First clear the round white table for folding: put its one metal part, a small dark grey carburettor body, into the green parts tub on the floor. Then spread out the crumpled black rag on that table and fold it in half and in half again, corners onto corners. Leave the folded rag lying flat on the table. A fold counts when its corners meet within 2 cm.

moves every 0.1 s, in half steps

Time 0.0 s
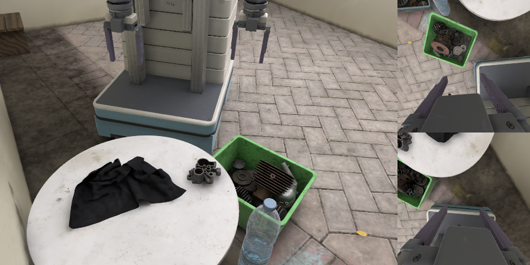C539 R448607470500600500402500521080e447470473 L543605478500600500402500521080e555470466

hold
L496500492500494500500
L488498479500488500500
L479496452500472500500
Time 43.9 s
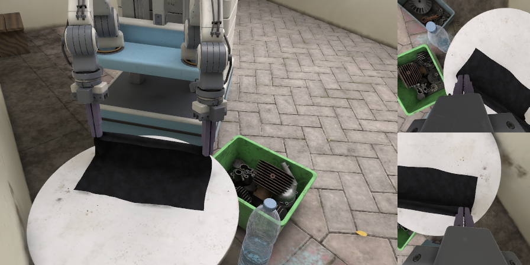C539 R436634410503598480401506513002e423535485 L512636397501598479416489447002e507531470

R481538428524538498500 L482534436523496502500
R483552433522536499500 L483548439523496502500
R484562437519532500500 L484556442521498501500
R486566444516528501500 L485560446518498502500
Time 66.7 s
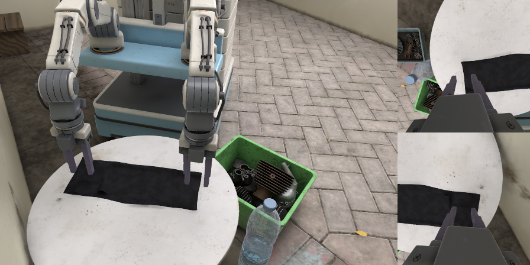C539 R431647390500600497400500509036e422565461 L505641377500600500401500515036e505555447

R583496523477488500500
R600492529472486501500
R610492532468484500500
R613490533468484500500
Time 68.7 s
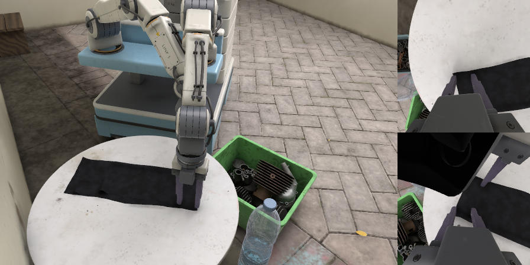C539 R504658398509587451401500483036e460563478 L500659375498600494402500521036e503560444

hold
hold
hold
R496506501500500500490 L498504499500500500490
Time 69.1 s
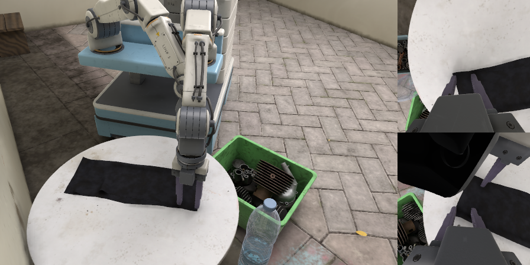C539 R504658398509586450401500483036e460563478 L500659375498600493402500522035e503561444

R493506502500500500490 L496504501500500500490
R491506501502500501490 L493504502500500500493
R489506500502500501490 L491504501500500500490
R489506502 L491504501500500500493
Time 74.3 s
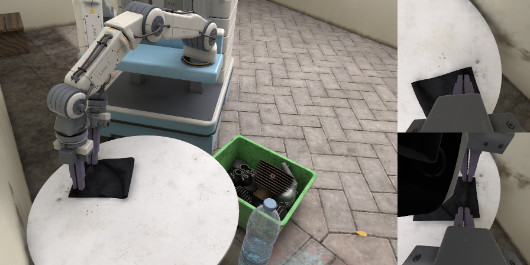C539 R430656406496585447400499506003e425540479 L428655383492599490402494517003e467568450

hold
hold
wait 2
R504492499500498500500 L506492500500498500500
R511482500500496500500 L513482500500496500500
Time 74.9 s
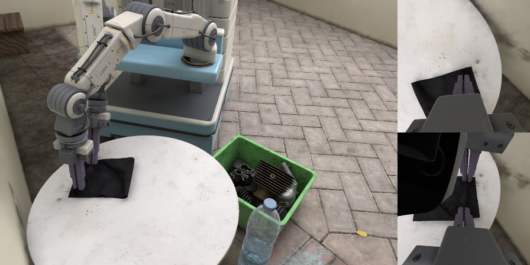C539 R430656406496585447400499506003e425540479 L428655383492599490402494517003e467568450

R519466500498492499500 L528466499500492500500
R527450501498488499500 L540450499501490503500
R538440501496486499500 L553438499501490503500
R548432502497486497500 L564430499499492502500
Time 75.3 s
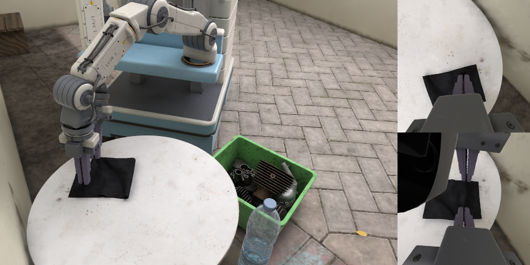C539 R434649406499584446400499500003e426537484 L434649383492599490401493512003e471562452

R561430502497486497500 L571424502
R571426504496488494500 L582422503497498501500
R580430502496488494500 L586424502
R586434502496490492500 L592430504
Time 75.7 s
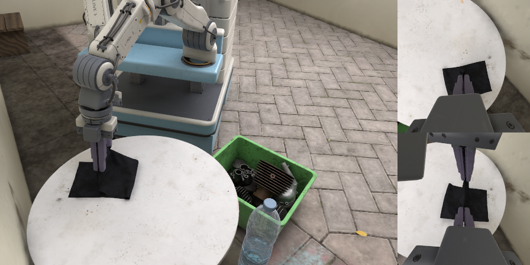C539 R445637406505582443400501493003e428531491 L446636384491599488401492510003e479551455

R590446504498492493500 L594442503500502500500
R590456504498494495500 L594452505
R573468504499496496500 L575466503500502500500
R547476504499496497500 L548474502
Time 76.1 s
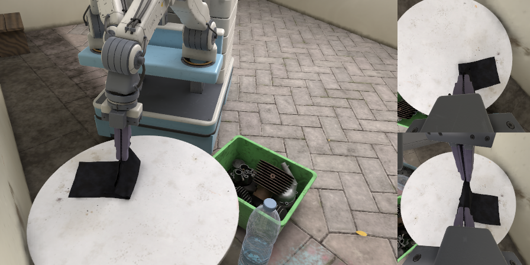C539 R459629407509581442401504489003e431530495 L461628384491599488401492511003e487543459

R508488501 L506488500
R473502499500500500500 L473500499
R448520499502502501500 L446518498
R435534498503506503500 L433534498500498500500
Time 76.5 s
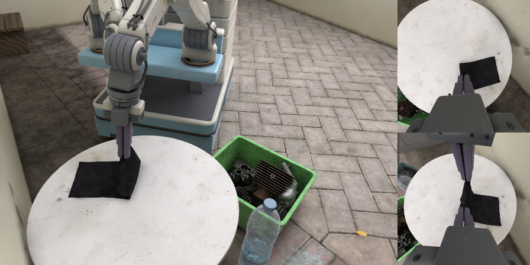C539 R457629407510581443401505489003e430529495 L459627384491599488401492511003e486543459

R433546498504506506500 L429548496
R435552498504508508500 L431556497500498500500
R441556499504510508500 L439562498503498499500
R448560499504510508500 L446566498503498499500
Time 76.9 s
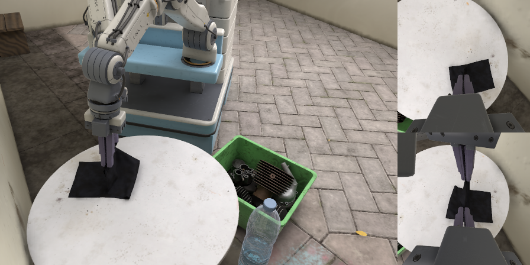C539 R447636406505583444400501493003e428531491 L448635384491599489401492510003e480550456

R455560497506510506500 L452566498503496499500
R460560499504508506500 L456564499
R466556499504506506500 L463560498
R472554501502506505500 L469556498
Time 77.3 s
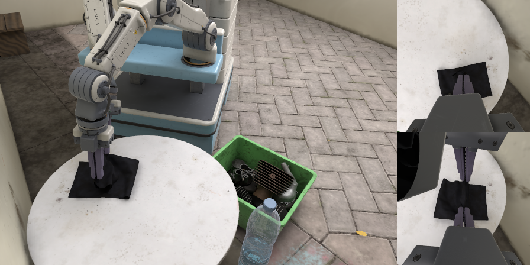C539 R440646406500584446400498497003e428536485 L441646383492599490401493508003e475557452

R479546499 L477548498
R484538499 L483540500500498500500
R489528500 L487528500
R494520500 L492518499
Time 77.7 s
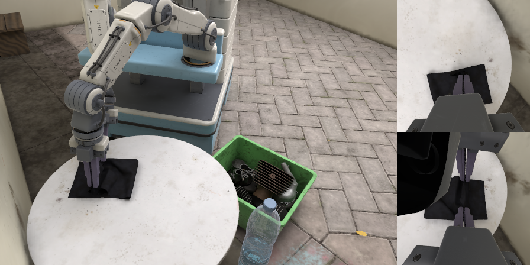C539 R437653406498585447400497499003e428539481 L438653383492599490401493508003e472562451

R496510501
hold
hold
R500500500
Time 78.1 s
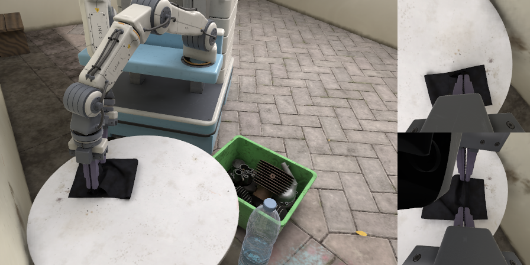C539 R436654406498585447400497499003e428540480 L437654383492599490401493508003e472563450

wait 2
R502492501 L502492501
R504482501500498500500 L506482502
R506464500498494499500 L510464501500498500500
R511450500496490499500 L516450501
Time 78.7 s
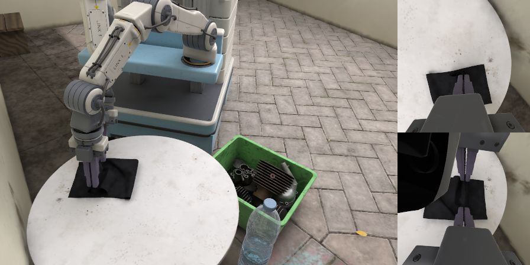C539 R437652406498585447400497498003e428539482 L438652383492599490401493507003e473561451

R522438499496488499500 L532436500499496502500
R536428500495486496500 L546428501497494501500
R554424502495484496500 L565424502497494501500
R567424502495482496500 L577424504497494501500
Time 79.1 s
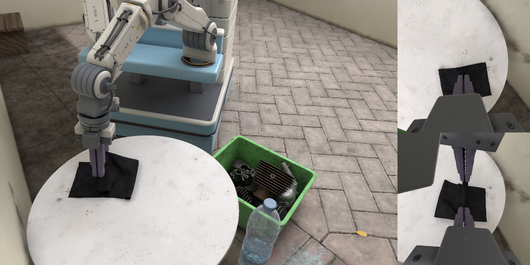C539 R442641406503583444400498491003e427533488 L444641384492599488400492505003e477553454

R578432502497484497500 L590432504
R582442501497486497500 L596442504499494502500
R584456502499488497500 L601456503
R582470503499490497500 L596468504500496500500
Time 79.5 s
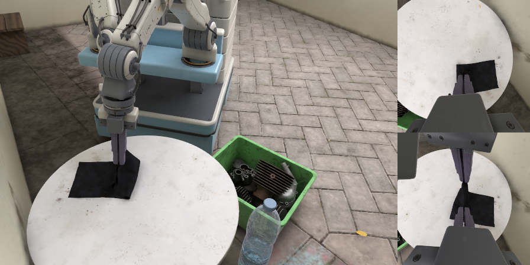C539 R454631406509581443401499483003e430530494 L459631384491599487400491502003e486544458

R560480504499492497500 L573478502
R537486502 L544486503
R502490501 L500490500
R475494500500500500500 L465494498
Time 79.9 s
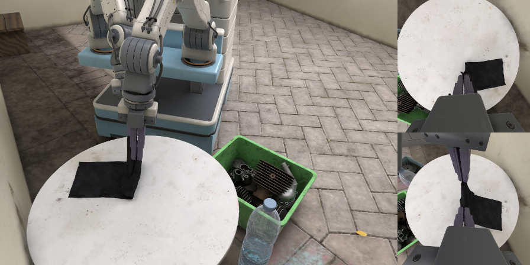C539 R462628406512581443402500480003e432530495 L468628385491599487400491501003e490541460

R452504498502504501500 L437504497
R441520500501506503500 L425518497500502500500
R437536499503510503500 L420534498500504500500
R435548498505514504500 L420550498
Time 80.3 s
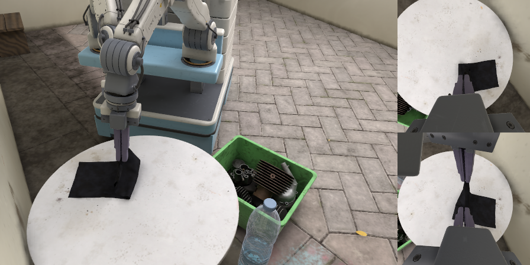C539 R454630406510581443402499482003e429530494 L457630384492599488400492502003e485545458

R437558499505516504500 L425558497501506498500
R443562499505516504500 L431564497503506499500
R449566499505516504500 L439566498503506499500
R456564499505516504500 L448566499503504499500
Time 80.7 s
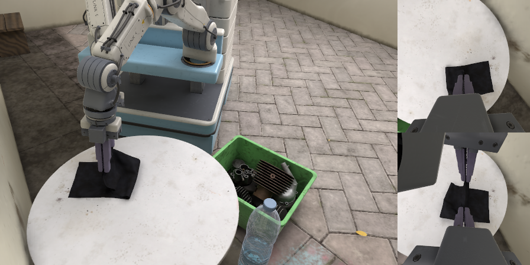C539 R445639406504583445401498490003e428533489 L447639384492599489400493505003e478553454

R462562499503514503500 L454562499500504500500
R466558501504512501500 L462558499500504500500
R474550502502510501500 L471550498
R481542500 L479544499
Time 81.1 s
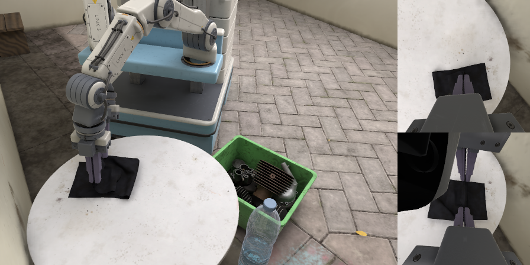C539 R438650406498585447400497498003e428538483 L439650383493599490400493507003e474560452

R487532500 L485532499
R492522499 L492520499
L496510501
L498504499
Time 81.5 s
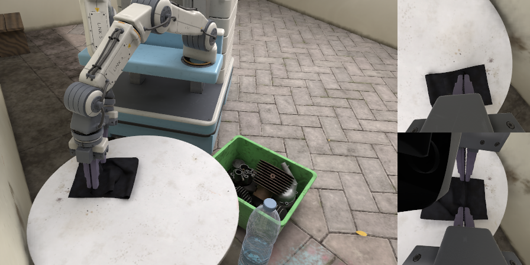C539 R437654406497585447400497499003e428540480 L437654383492599490401493508003e472562451

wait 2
L500500500
hold
L502500501
hold
L506500500
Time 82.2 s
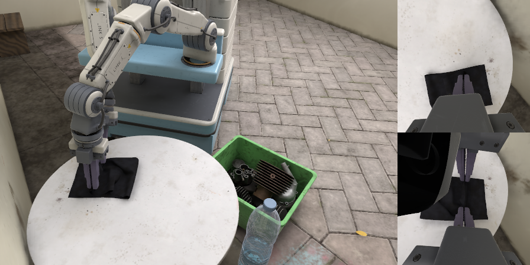C539 R437654406498585447400497499003e428540480 L437654383492599490401493508003e472563451

L507500498
R497500501500500500514 L506500500500500500514
R492500499 L498498499
R483500500502500501530 L489498500502500501518
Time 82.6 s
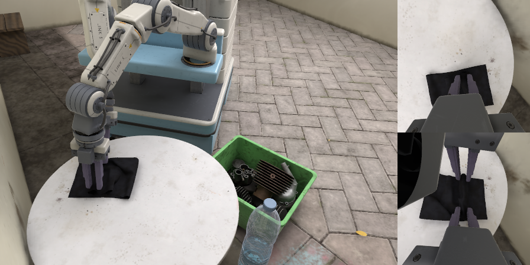C539 R436654406497585447400497499031e428540480 L438654383492599490401493507031e473562451

R479500499 L481500500
R475498500499502502507 L475500500500500500507
R471496498499502502500 L470498500
R466494499499502504500 L466496499
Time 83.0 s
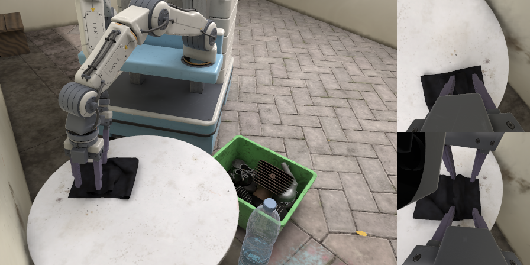C539 R432654406496585447400496500042e426540480 L434654383492599490401493507042e471564450

R464492500501504504500 L466496499
R464488506502504505518 L466490499500500500528
R465480515504504506500 L473478499
R469470529504502506500 L482466498
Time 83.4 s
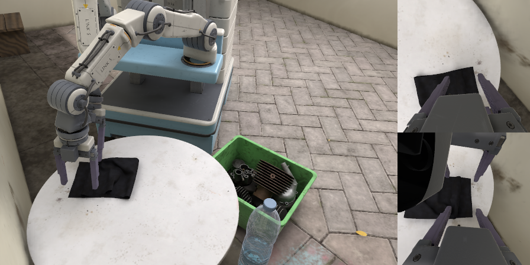C539 R426652407493585448400493502060e424538481 L429652383492599490401493507070e468567450

R474460544506498506500 L492454499498500499500
R476452555509498505500 L498444499496500499500
R477448560511498506500 L503440499
R480452557509498503500 L504444499496500499500
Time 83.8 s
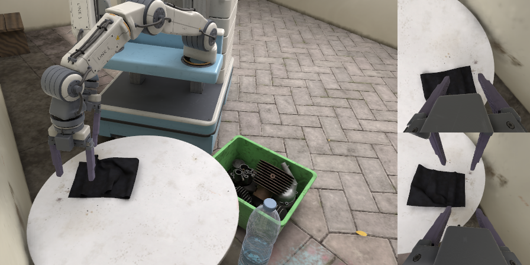C539 R422644415491587452401490501060e421532489 L429643383493599489400494508070e468564452

R484464545508498503500 L504456499
R489476530506498502500 L502470501
R494488517
hold
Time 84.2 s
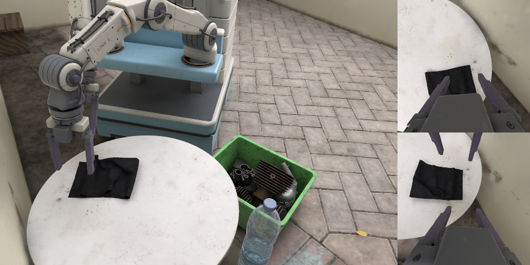C539 R420640420490588454401489499060e420527496 L429639383493599488400494508070e469561453

L500498500
hold
hold
R508504494498500499460 L504504499501500498460
R515508488497500497460 L509508499501500498460
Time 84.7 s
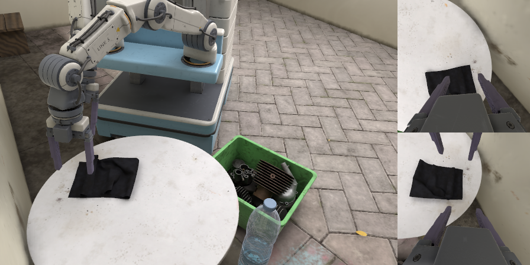C539 R420640420490588454401489499059e420527496 L429639383493599488400494508055e469561453

R529514478496502494460 L517518500501498496460
R540520470494502494481 L523526500503496497479
R551526463493504491500 L529532502504496495500
R557528458491504490500 L533536503504496495500
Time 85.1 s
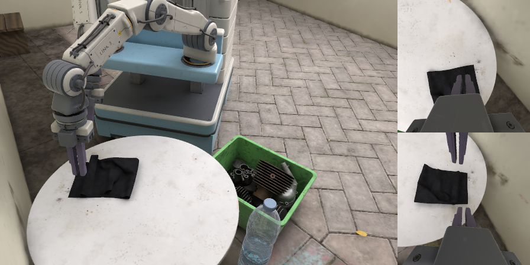C539 R426643416493587452400492501007e422530492 L432642383495599489400496506007e469562452

R558528457491504490500 L533536503504496495500
R558528457491502490500 L534536501504494495500
R552530461491502490500 L529536502
R543532466493502491500 L525538502501496496500
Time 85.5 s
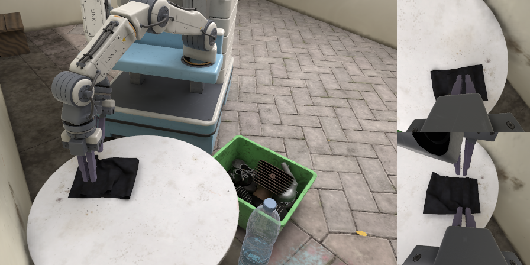C539 R435648409496585447400497503007e427535486 L437648383498600491400499503007e471563451

R529534478 L516538501
R515536486 L509540499501498498500
R506536494 L504540499
R503536497 L502538501
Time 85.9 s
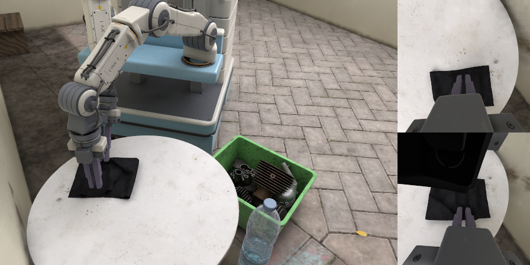C539 R439654406498584446400500504007e429540481 L439655383500600491400500502007e471565450

R501528498498500499500 L500530500
R500522500 L500520500
L500512500
hold
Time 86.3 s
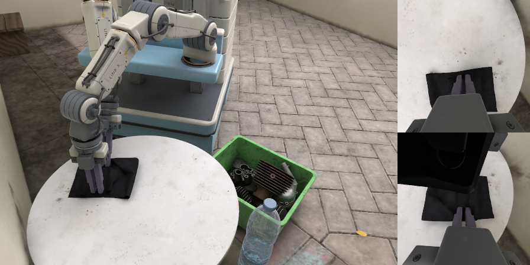C539 R439658406498584445400500504007e430542478 L440658383500600492400500502007e470567449

L500502500
hold
hold
R500502500
R500502500500500500510 L500502500500500500509
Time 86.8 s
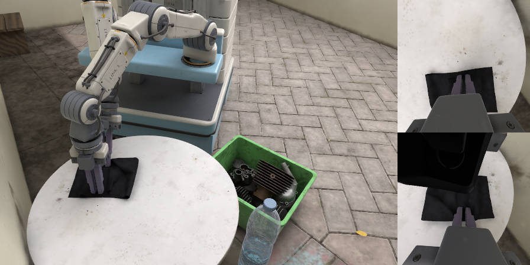C539 R439658406498584445400500504008e430542478 L440659383500600491400500502007e470567449

R496502501 L496502501
R493502502500500500511 L491502501500500500511
R489502500 L489502500
R487502502502500501509 L487502500500500500509
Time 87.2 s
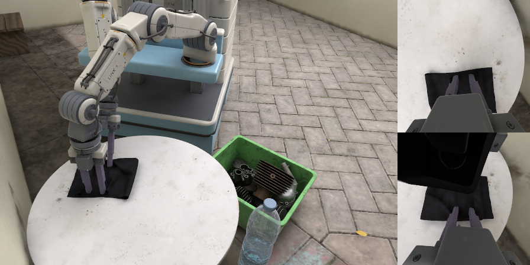C539 R438658406498584445400500504034e429542478 L438659383500600491400500502034e470568449

R485502501 L487502500
R485502501500500500509 L485502501500500500509
R485502501 L485502501
R487502502500500500509 L487502502500500500509
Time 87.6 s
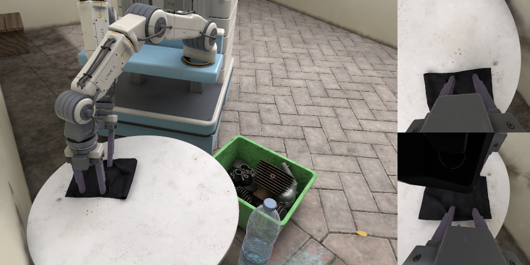C539 R436658406498584445400500503043e428542478 L437659383500600491400500502043e469569449

R487502502 L487502502
R487502502502500501509 L487502500500500500509
R485502501 L485502499
R485502501500500500509 L487502500500500500509
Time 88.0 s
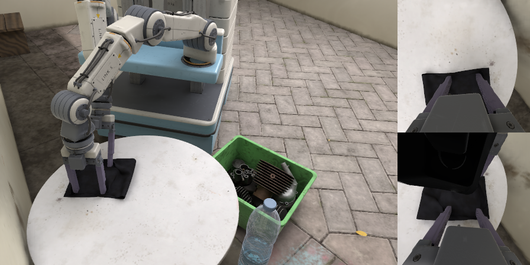C539 R433658406498584446400500504069e427542478 L434659383500600491400500502068e468570449

R485502501 L487502500
R487502502500500500509 L487502500500500500509
R487502502 L487502502
R487502502 L487502502
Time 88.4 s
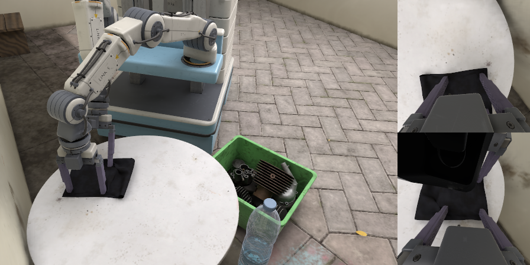C539 R431658407498584445400500503078e426542478 L432659383500600492400500502077e467571449

hold
R494500500 L494500500
R496490501 L498488499
R497476501 L498474499
